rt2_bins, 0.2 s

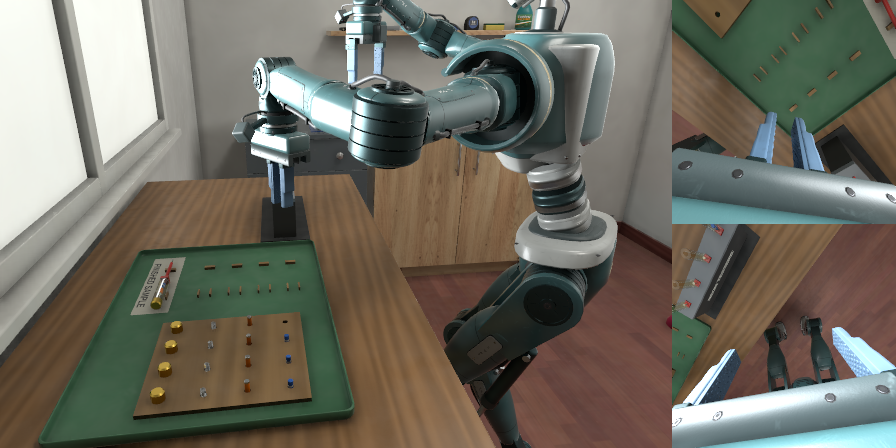R 417 -2 331, 0 0 -100, 0 -100 0, 110. L 347 412 157, 0 0 -100, 97 -26 0, 20. Base. Camera -187 1048 442, 51 -77 -38, -84 -55 0

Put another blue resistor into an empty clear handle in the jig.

0 128 128 128 128 128 128 0 106 156 113 128 127 128 210 128 128 128
